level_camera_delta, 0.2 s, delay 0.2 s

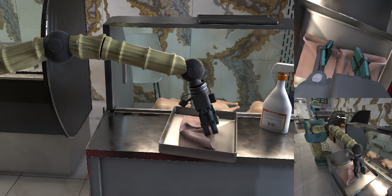R 241 577 1105, 35 93 -8, -21 -1 -98, 65. Camera 1493, 0 39 92, 100 0 0

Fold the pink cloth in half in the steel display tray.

R502508499500499500528
